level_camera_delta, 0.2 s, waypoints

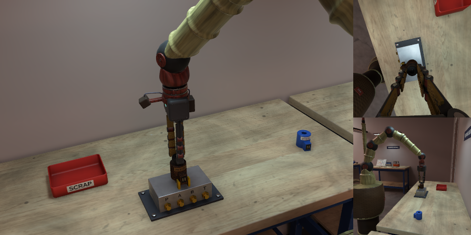R -26 566 878, -1 100 0, -20 0 98, 30. Camera 720, -2 46 89, 100 5 0

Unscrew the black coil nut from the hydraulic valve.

R500499499500396500489
